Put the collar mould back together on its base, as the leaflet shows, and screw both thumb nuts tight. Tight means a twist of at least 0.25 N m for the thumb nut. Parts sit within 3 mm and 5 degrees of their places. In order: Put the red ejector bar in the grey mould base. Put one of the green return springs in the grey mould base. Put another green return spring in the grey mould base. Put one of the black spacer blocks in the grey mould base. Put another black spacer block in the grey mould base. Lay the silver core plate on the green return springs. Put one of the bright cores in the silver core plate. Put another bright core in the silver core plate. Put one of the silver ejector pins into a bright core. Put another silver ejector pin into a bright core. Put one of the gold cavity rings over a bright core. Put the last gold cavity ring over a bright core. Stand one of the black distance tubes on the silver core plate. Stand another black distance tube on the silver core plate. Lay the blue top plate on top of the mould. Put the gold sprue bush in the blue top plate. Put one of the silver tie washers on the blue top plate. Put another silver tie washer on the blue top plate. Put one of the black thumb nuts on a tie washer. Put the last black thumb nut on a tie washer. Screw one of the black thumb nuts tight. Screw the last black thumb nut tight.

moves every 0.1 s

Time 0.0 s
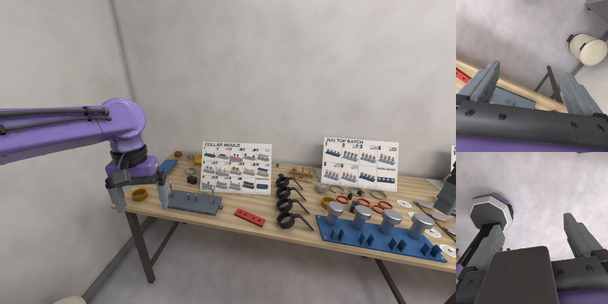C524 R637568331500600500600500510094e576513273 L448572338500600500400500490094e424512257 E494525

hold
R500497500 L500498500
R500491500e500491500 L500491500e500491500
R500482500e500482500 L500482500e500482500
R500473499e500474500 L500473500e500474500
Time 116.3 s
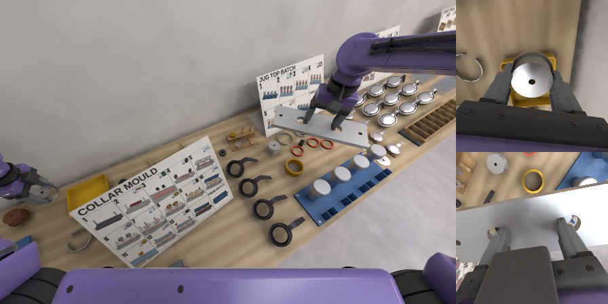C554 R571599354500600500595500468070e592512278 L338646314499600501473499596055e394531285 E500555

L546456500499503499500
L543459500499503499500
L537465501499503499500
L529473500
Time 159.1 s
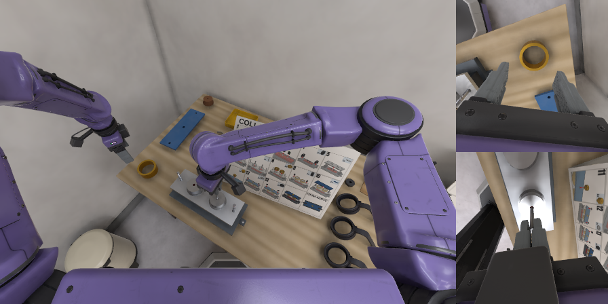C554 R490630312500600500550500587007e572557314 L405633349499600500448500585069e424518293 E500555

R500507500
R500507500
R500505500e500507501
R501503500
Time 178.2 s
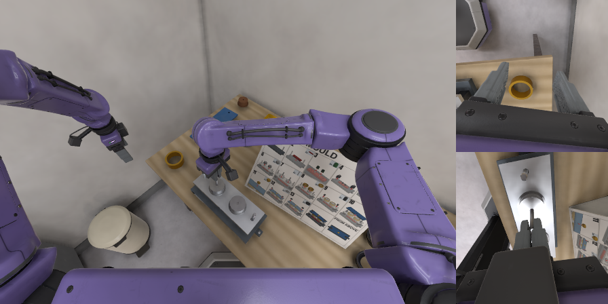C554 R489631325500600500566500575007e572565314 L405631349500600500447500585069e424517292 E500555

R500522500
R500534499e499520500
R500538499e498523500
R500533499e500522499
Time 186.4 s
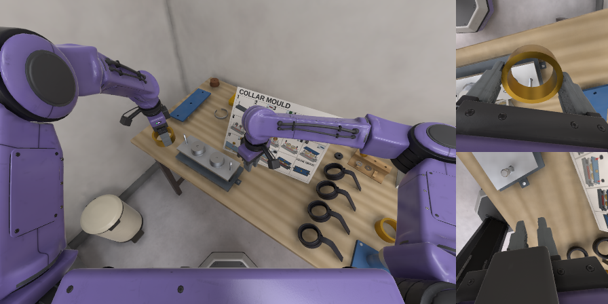C554 R519631335500600500577500564020e598566306 L437628366500600500447500585081e441523299 E500555

hold
hold
hold
hold
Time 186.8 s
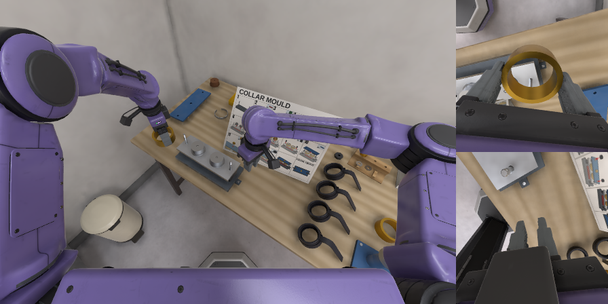C554 R519631335500600500577500564020e598566305 L437628366500600500447500585081e441523299 E500555

hold
R512499498 L510498500500502500500
R524500497 L520499501500504500500
R541500495e534502477 L535500503500507500500
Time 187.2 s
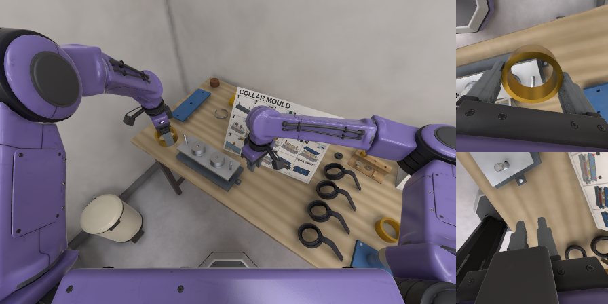C554 R522631334500600500576500564020e601565304 L440628367500600500449500586081e442523299 E500555

R553501494e540503470 L545502503500509500500
R562501492e546505461 L553506504500511500500
R566500491500500500540e546502455 L554511504501512500500
R567501489500500500540e543504451 L548521504501511500500
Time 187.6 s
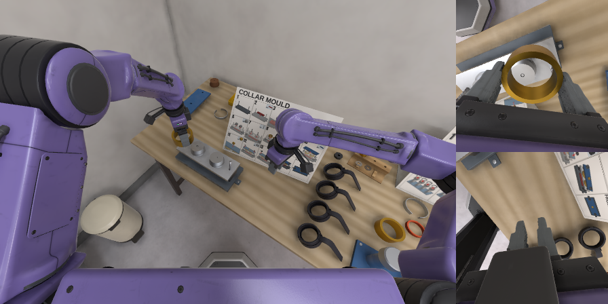C554 R543631332499600500577500564034e614567293 L457631368500600500461500592081e449526300 E500555

R567501488500500499540e541503447 L540527503501511500500
R567502487500500499540e535503445 L526529502500509500500
R568502486499500499534e530502443 L515527501500507500500
R567502484e526502442 L506517500500504500500
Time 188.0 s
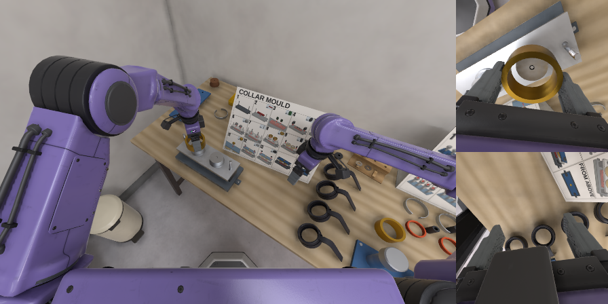C554 R566632328499600500577500564094e627567274 L466641369500600500470500595081e454533304 E500555

R567503482e521503441 L501508500
R566503480
R566504478
R565505476 L500498499
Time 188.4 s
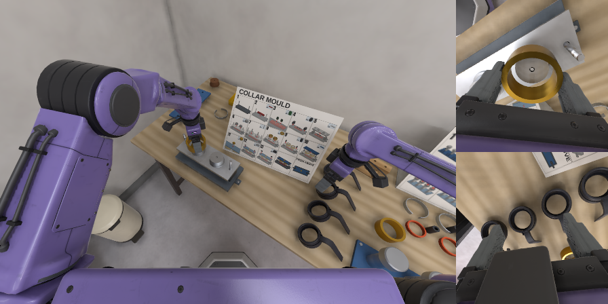C554 R585633323499600500576501564094e634568255 L466642369500600500471500596081e454535305 E500555

R564506475
R563507473
R562507472
R561509469e495499450
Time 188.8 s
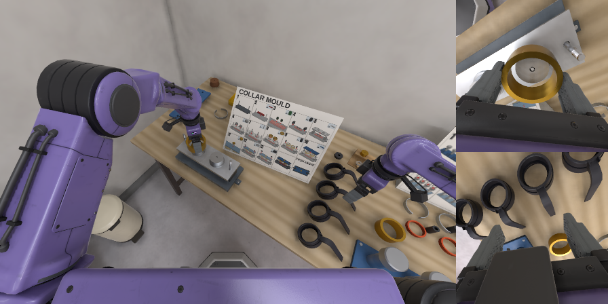C554 R608635314499600500576501564094e634569236 L466642369500600500471500596081e454535305 E500555

R560510468
R559512467
R559514467
R557517466
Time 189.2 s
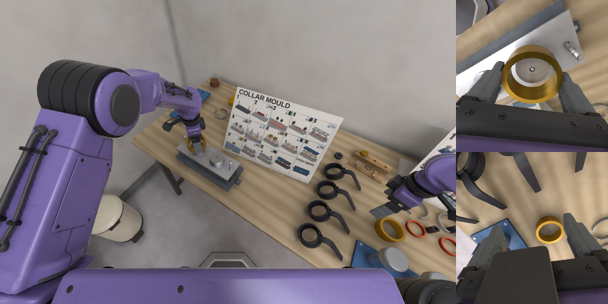C554 R628639303499600500576501564094e632569222 L466642369500600500471500596081e454535305 E500555

R555520466
R550526468
R544531472
R532533479
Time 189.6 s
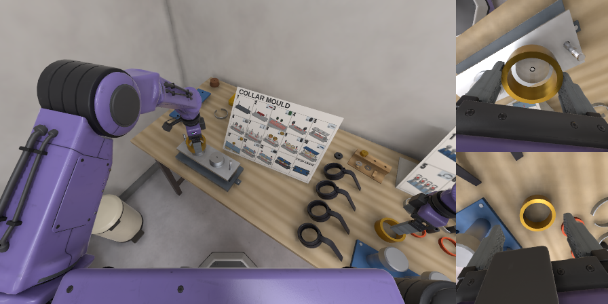C554 R645648293499600500577501564094e629571214 L466642369500600500471500596081e454535305 E500555

R520530487
R509520494
R503510498
hold
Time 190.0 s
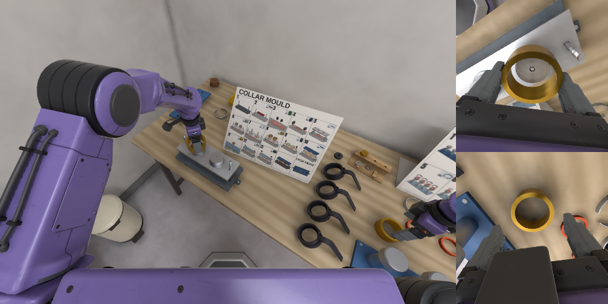C554 R648655291500600499577501564094e629572214 L466642369500600500471500596081e454535304 E500555

hold
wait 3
L500499500
L501500500
L501502500
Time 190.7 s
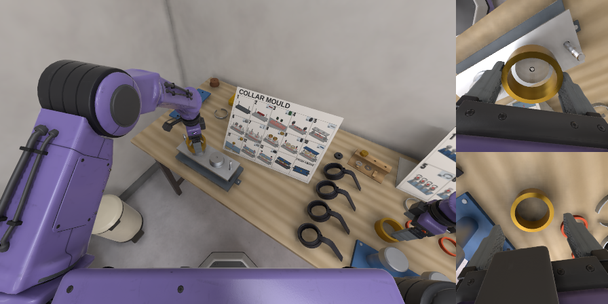C554 R648655291500600500577500564094e629572214 L466643369500600500471500596081e454535305 E500555

L501503500
L500504500
L500505500
R500500499 L500505500
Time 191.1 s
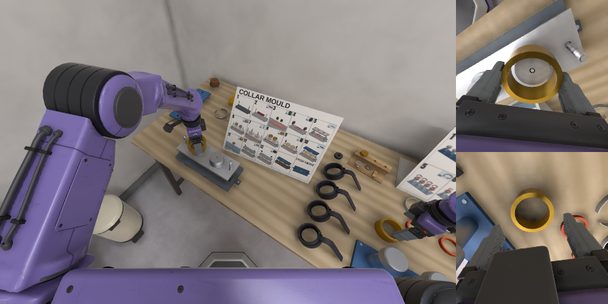C554 R648655291500600500577500564094e629572214 L466645369500600500471500596081e454537305 E500555

L500505500
L500504499
L500504499
L500504499
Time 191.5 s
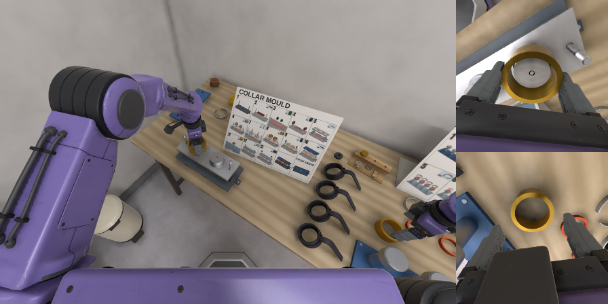C554 R648655291500600500577500564094e629572214 L467646370500600500471500596081e455538306 E500555

L500505499
L500505500
L500505500
L500504500
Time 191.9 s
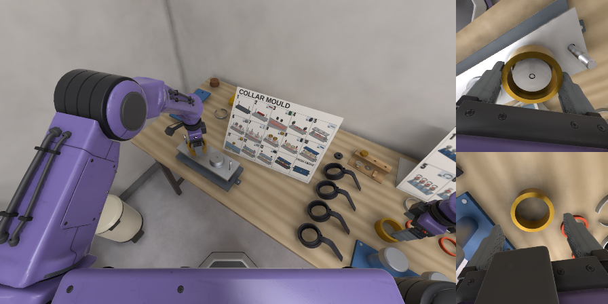C554 R648655291500600500577500564094e629572214 L467649370500600500471500596081e455540307 E500555

L500505499
L500505499
L500504499
L500502500
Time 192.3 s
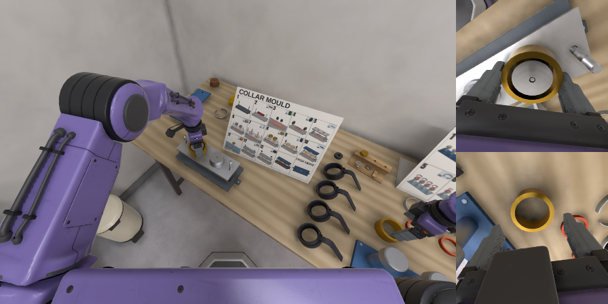C554 R648655291500600500577500564094e629572214 L467651369500600500471500596081e455541307 E500555

hold
hold
R500508500501500500500 L500500499500500500514
R500517500 L500499499500500500511
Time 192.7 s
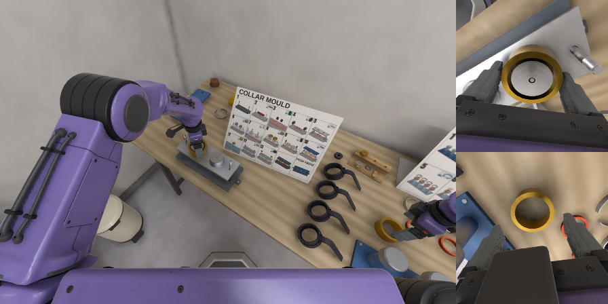C554 R648655291500600500577500564094e629572214 L467651370500600500471500596094e455541307 E500555

R501526500 L500492499
R501529500 L500484500
R500529500 L499475500
R500527500 L497471499500499500500
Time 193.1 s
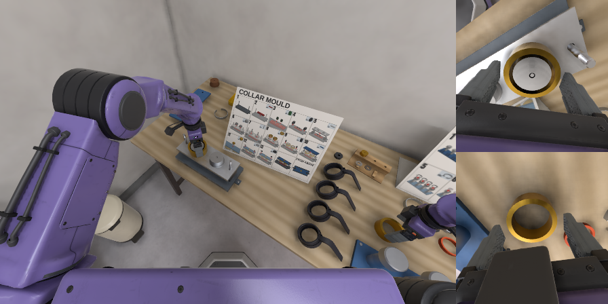C554 R649664291500600500577500564094e630573218 L467647370500600500471500596092e454538306 E500555

R500521499 L489468496500498500500
R500514499 L478468493500496500500
R499507499 L462471488500495500500
R499502500500500499460 L450476484500494500500
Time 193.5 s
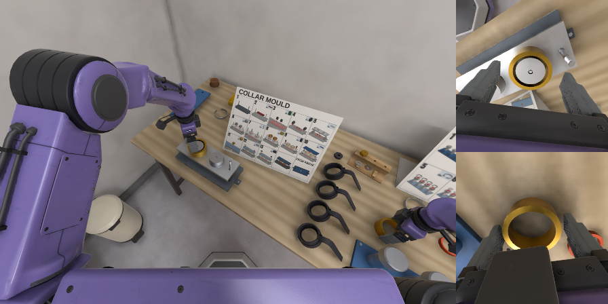C554 R648671291500600500577500564094e631573220 L461637368500600501468499595092e451530302 E500555

R499500500500500500460 L441482480500493500500
R499498500500500500460 L437488479499493500500e471478487
R500490500500500500490 L436492479499492500500e471482488
R499480501500500500490 L436495479499493500500e470486489
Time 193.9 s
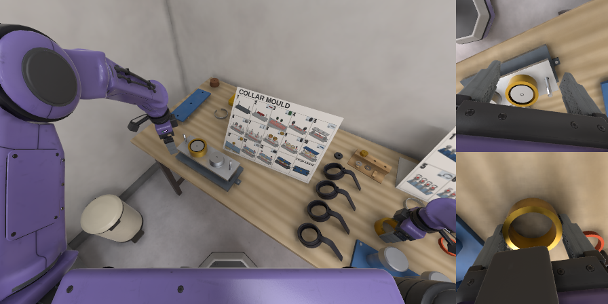C554 R649671291500600500577500564081e631573220 L444632362500600501461499592092e441521298 E500555

R496465503500500500490 L435497479500493500500e468488489
R490453505 L434498478500493500500e467491490
R480445510 L436500479500493500500e468494490
R471444516 L440500480500493500500e470496491
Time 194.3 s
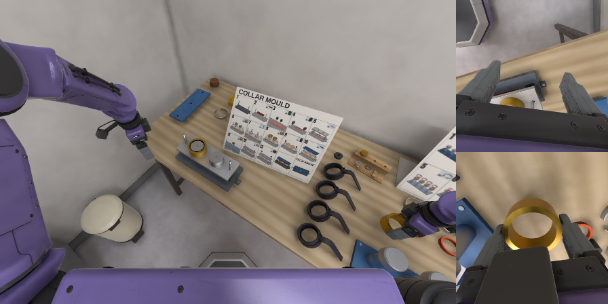C554 R646657292500600500577500564081e629572216 L420631354500600501453499588092e430518294 E500555

R461449522 L450501483499494500500
R454456526500500500500 L460501487500495500500
R448463529 L476501492
R445468531 L488501496
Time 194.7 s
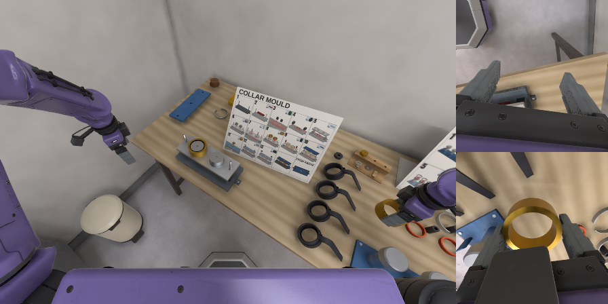C554 R632642300500600500577500564081e630570217 L405631349501600501448500585092e422517291 E500555

R443473531
R442477532
R440480531
R440482531
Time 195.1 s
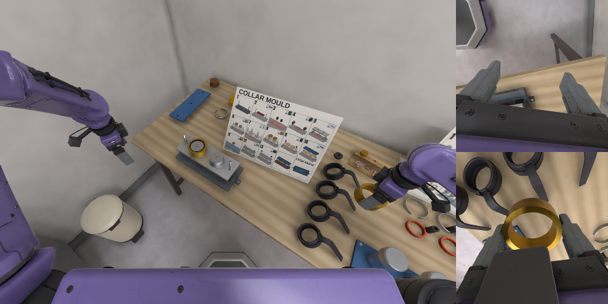C554 R613634310500600500577500564081e633569229 L404631349500600501447499585092e422517291 E500555

R438483530
R438485530
R438487529
R438489529
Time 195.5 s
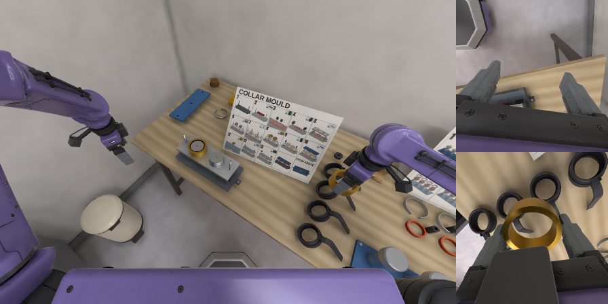C554 R595630319500600500577500564081e634568247 L404631349500600501447499585092e422517291 E500555

R437490527
R437491527
R436492526
R436493525
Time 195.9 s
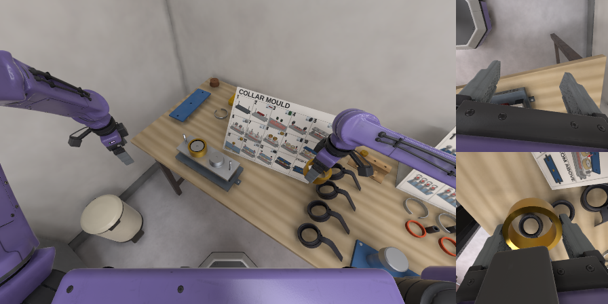C554 R572627329500600500577500564081e630567268 L404631349500600501447499585092e422517291 E500555

R435493525e468496561
R435494524
R434495523
R435495522e456497551
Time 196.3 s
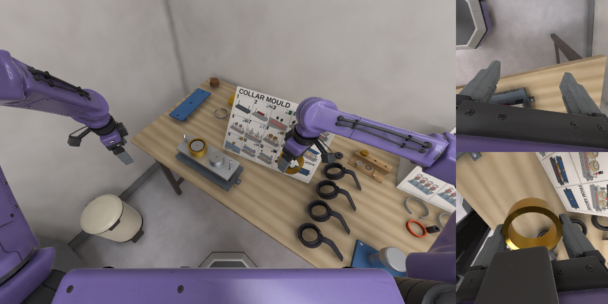C554 R551625337501600500577500564081e618565288 L405631349500600501447500585092e422517291 E500555

R434497521
R434498521
R434501520
R434501520e443501535
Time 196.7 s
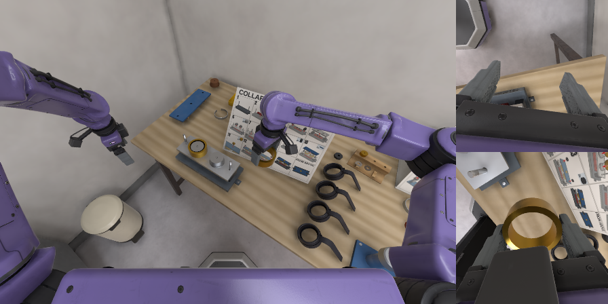C554 R529626344500600500577500564081e602565303 L405632349500600501447499585092e422517291 E500555

R434504519e442505530
R434507519e438506526
R435511518e437507521
R438517517e438510516
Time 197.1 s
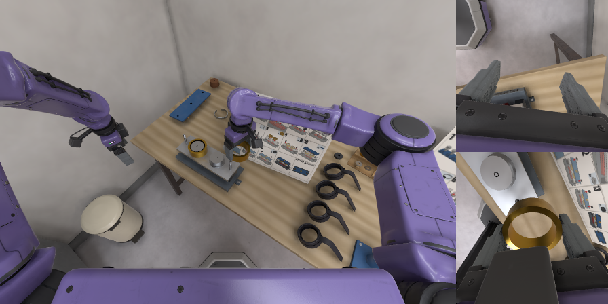C554 R507628350501600500577500564081e581566312 L405631349500600501447499585092e422517291 E500555

R444523515e443517510
R454530513
R469532510
R482528506
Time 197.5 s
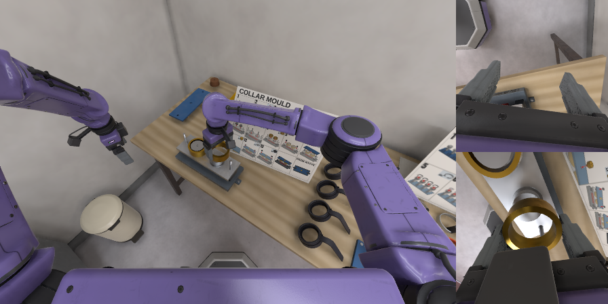C554 R491635354500600499577500564081e563571315 L405631349500600501447500585092e423517291 E500555

R494518503
hold
R501502501
hold
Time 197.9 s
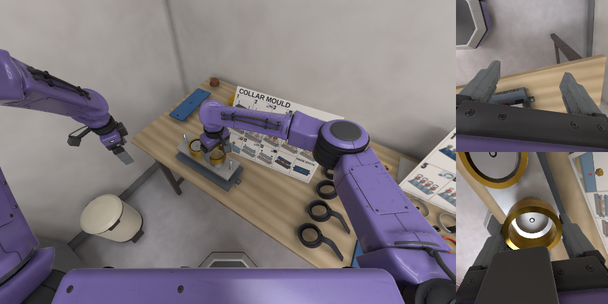C554 R488642355500600500577500564081e561573315 L405631349500600501447500585092e422517291 E500555

hold
hold
hold
R501499499
R501501499
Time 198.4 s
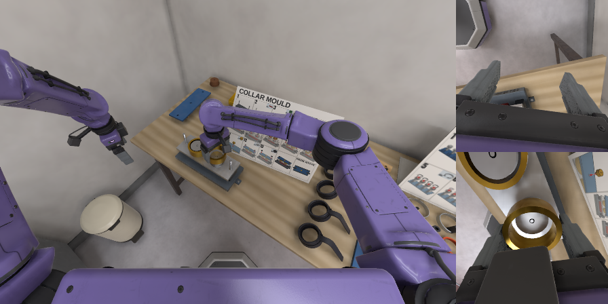C554 R488642355500600500577500564081e561573315 L405631349500600501447500585092e422517291 E500555

R500503499
R500504500
R500505500
R500505500
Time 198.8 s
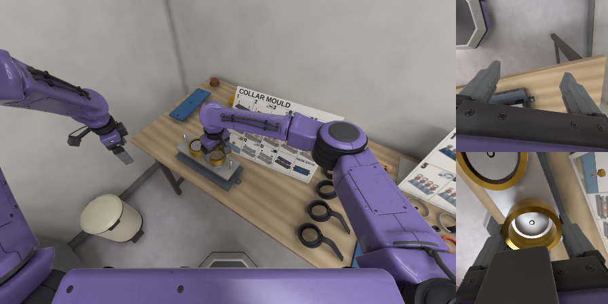C554 R488643355500600500577500564081e560574315 L405631349500600501447500585092e422517291 E500555

R500505500
R500504499e500506499
R500504499
R500505499
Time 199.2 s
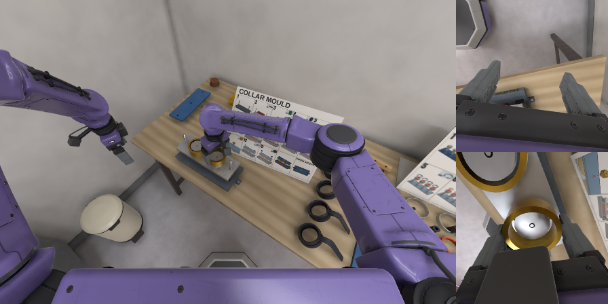C554 R488646355500600500577500564081e560576314 L405631349500600501447500585092e422517291 E500555

R500505500
R500505500
R501505500
R501505499
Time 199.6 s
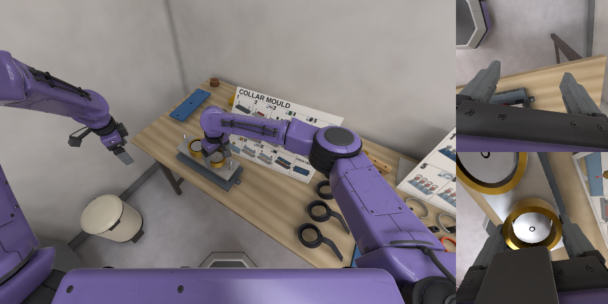C554 R488648355500600500577500564081e560578314 L405631349500600501447500585092e422517291 E500555

R501505499
R500504499
R500504500
R500503500
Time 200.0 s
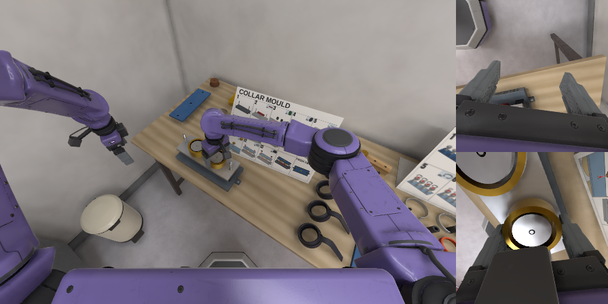C554 R488651355500600500577500564081e560579314 L405631349500600501447500585092e422517291 E500555

hold
R500500499
hold
hold
R500501499500500500514
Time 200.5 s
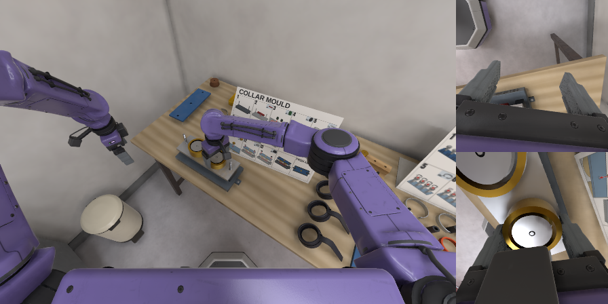C554 R488652355500600500577500564082e559579314 L405631349500600501447500585092e422517291 E500555

R500501500500500500511
hold
hold
R500495500
R500486500
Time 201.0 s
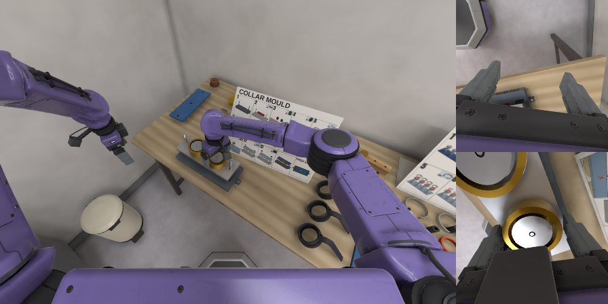C554 R488652355500600500577500564092e559579314 L405631349500600501447500585092e422517291 E500555

R501476500e506489501
R501470499e505487502
R508468497500499500500e515484501
R519469493500497500500e527483500
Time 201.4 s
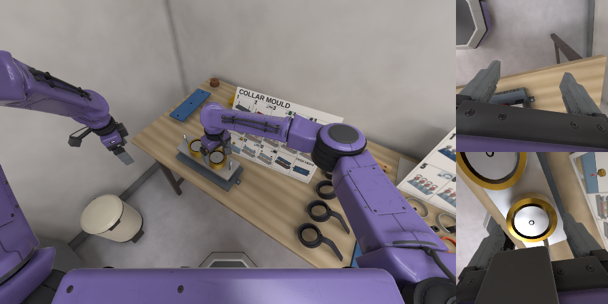C554 R488643355500600501577500564092e561575315 L405631349500600501447500585092e422517291 E500555

R536473488500495500500e543485498
R551477484500494500500e555486494
R561482480499493500500e564488488
R566486478499493500500e566492482
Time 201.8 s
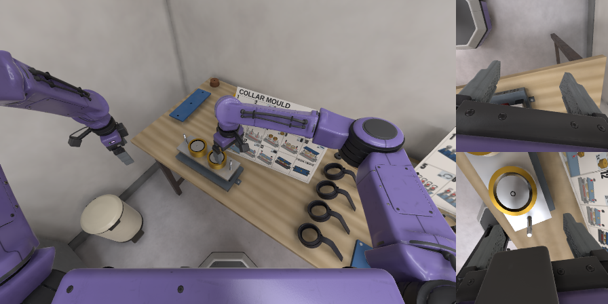C554 R500636351500600501573499568092e578570313 L405631349500600501447500585092e422517291 E500555

R568490477499492499500e567494476
R569492478499493499500e564495471
R569495477499492499460e562498465
R569496477499493499460e558500461
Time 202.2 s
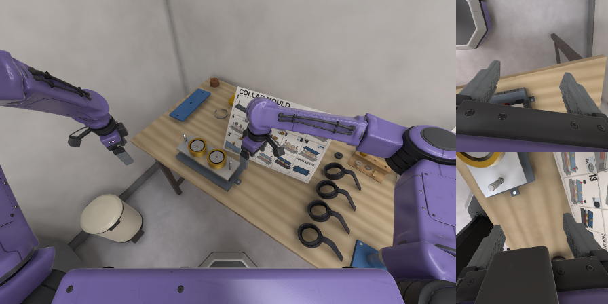C554 R522632344499600501567499574092e600568305 L405631349500600501447500585092e422517291 E500555

R569497477499493499460e556500456
R569498477499493499484e551501452
R569499477499493499500e547501448
R568500477499492500500e543501444
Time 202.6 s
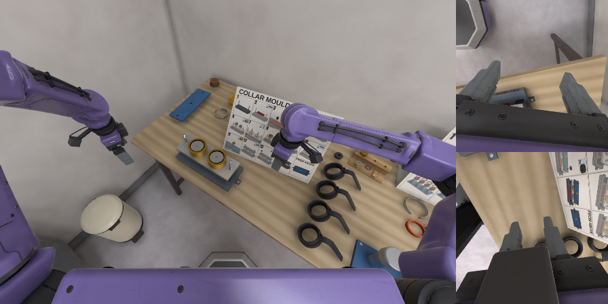C554 R545630337499600501561499579036e617568289 L405631349500600501447500585092e422517291 E500555

R569500477499492500500e537502441
R569500477499492500500
R568500477499493499500
R565501478499493499500
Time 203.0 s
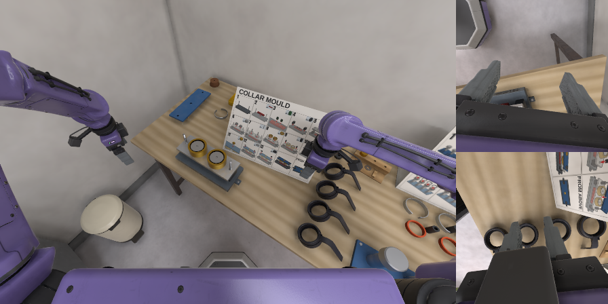C554 R570630329499600501553500585036e629569269 L405631349500600501447500585092e422517291 E500555

R560502480499494499500
R552502483499494499500
R549501484500495499500
R551501483500495499500
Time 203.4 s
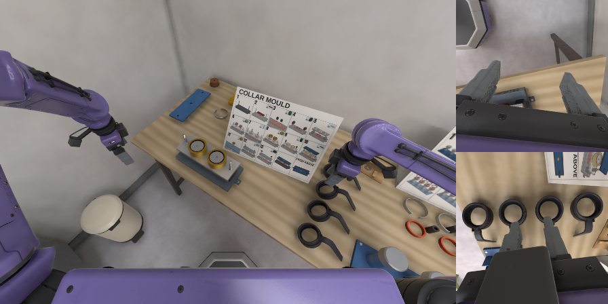C554 R588631323499600501546500589036e634568253 L405631349500600501447500585092e422517291 E500555

R557502481500494500500
R563503479500493500500
R566503478500493500500
R568503478500493499500e497499460
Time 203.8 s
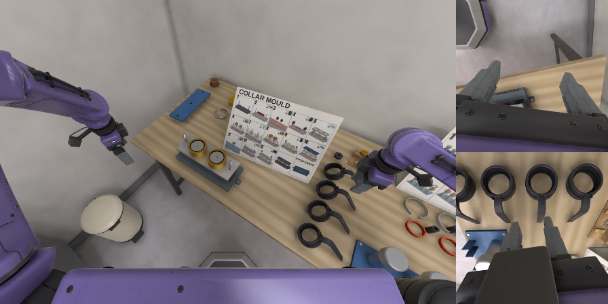C554 R608632317499600501540500592036e634569237 L405631349500600501447500585092e422517291 E500555

R568504478499493499500e495498465
R568505478499493499500e495498471
R568506478500493499500
R568507477500493499500
